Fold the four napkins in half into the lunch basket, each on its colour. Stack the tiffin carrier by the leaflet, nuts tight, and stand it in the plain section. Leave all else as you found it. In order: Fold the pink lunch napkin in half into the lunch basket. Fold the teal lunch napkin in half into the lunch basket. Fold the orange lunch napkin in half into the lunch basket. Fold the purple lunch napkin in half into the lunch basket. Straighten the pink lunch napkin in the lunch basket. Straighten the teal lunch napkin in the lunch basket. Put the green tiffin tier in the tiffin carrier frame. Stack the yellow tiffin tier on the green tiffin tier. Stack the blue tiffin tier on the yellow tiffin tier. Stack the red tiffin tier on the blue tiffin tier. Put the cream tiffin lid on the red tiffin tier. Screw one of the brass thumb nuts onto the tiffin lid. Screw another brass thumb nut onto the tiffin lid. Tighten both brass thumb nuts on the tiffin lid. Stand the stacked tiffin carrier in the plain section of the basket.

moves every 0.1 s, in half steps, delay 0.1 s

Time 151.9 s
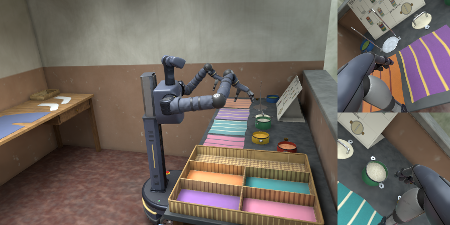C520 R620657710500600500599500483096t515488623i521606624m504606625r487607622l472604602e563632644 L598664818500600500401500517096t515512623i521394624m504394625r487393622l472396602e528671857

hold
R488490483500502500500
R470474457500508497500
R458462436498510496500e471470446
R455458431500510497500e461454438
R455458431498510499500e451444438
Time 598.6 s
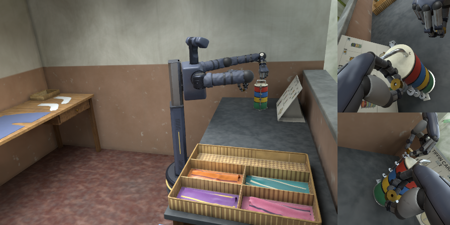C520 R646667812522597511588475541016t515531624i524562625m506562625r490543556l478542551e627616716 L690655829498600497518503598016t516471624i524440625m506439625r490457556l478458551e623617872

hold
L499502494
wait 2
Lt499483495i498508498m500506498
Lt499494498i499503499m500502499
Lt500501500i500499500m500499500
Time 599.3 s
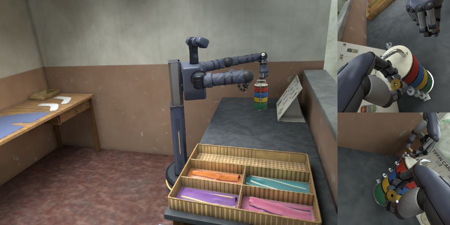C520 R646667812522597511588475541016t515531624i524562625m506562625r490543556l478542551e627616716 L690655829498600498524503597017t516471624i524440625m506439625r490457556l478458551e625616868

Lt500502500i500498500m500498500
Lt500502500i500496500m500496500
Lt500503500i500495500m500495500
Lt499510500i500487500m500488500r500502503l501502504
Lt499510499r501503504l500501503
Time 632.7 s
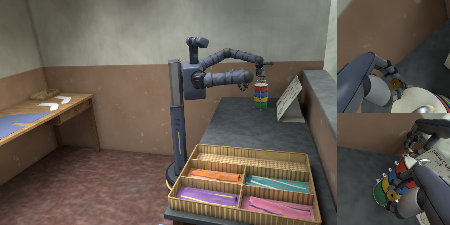C520 R646667812522597511588475541016t516531624i523563625m507562625r490543556l478542551e627615716 L690655829499600500451500413018t516471624i524439625m506437625r490460560l479460555e622594864

L500498500498560499500t500486496r500499497l500500498e477494553
L500500500500560500500e477500553
L500500500500560500500e477504550
L500500500499560502500r500499499l500499499e477508550
L500500500497560500500e477512548
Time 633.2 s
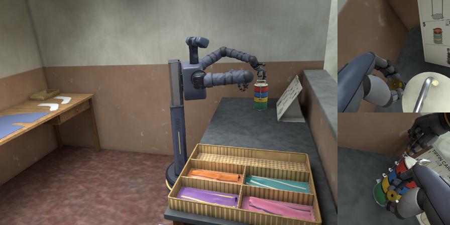C520 R646667812522597511588475541016t516531624i523563625m507562625r490543556l478542551e627616716 L690655829499600501412500452017t516471624i524439625m506438625r490459557l479460552e616593877

L500500500498560499500
L500500500498560499500
L500500500499560502500t499486496r499499499l500499499
Rt500520493 L500500500499560502500
L500500500498560499500
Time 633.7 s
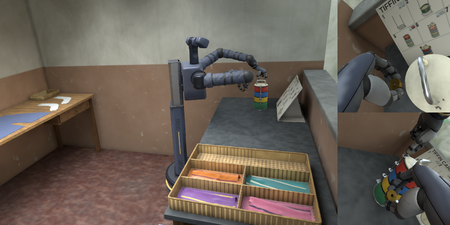C520 R646667812522597511588475541016t516531624i523563625m507562625r490543556l478542551e627616716 L690655829499600500400499507017t516471624i524439625m506438625r490458556l478459551e610597888

Rt500517494i499489496m500494497 L500500500498560499500e491522518
Rt501513496i499491497m500495498 L500500500500560500500e498522509
L503500500500560500500e505528504
L503502500499560502500
L500502500499560502500
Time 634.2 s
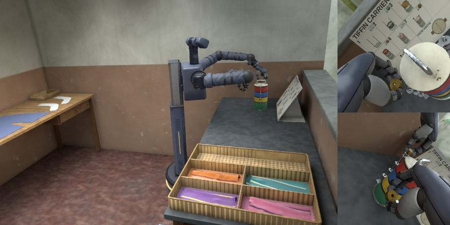C520 R646667812522597511588475541017t514531624i524563625m507563625r490543556l478542551e627616716 L690655829499600501419499558017t515471624i523439625m506438625r490457556l478458551e609604893

L500502500499560502500
L501502498499560502500
L501502498500562500500
L501502498500562500500e533514457
Rt503514496 L501502498499560502500e534508448
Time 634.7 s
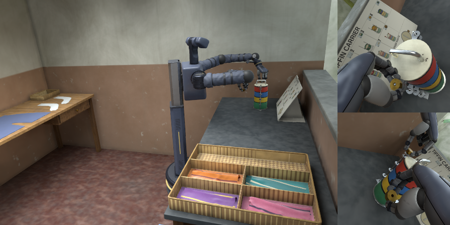C520 R646667812522597511588475541017t514531624i524563625m507563625r490543556l478542551e627616716 L690655829500600500462500593017t515471624i524439625m506438625r490457556l478458551e614613888

L501502498499560502500e536506439
L500502497502562501500
L500502497502562501500
L500502497500550503500
L498502496500526503500
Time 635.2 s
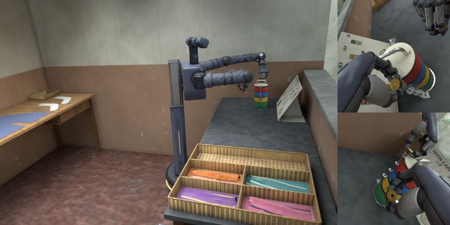C520 R646667812522597511588475541017t515531624i524563625m507563625r490543556l478542551e627616716 L690655829500600500517500599017t516471624i524439625m506438625r490457556l478458551e623614872

hold
L500500497
hold
hold
Lt499492498i499503499m500503499
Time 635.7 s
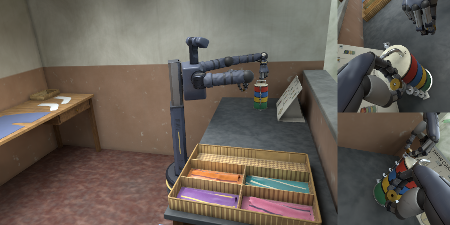C520 R646667812522597511588475541017t515531624i524563625m507563625r490543556l478542551e627616716 L690655829499600500528500596017t516471624i524439625m506438625r490457556l478458551e625614866

Lt500499500i500501500m500501500
Lt500501500i500499500m500499500
Lt500502500i500497500m500497500
Lt500503500i500496500m500496500
Lt499506500i500491500m500492500r500501502l500501501
Rt504514496 Lt499511499i500489500m500489500r500502504l500501503
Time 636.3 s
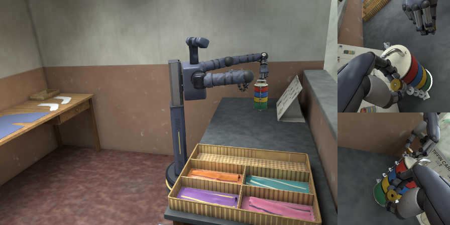C520 R646667812522597511588475541017t515531624i524563625m507563625r490543556l478542551e627616716 L690655829499600500528500596025t516475625i524436625m506435625r490457556l478458551e625614866

L498500499t499508500i500491500r500501503l501502506
Lt500503500r500501506l500501504
Lt500499500i500498500
Rt501515496i498490497 L500500500501488498500r500500504l500500502
L502500501501460498500r500500502
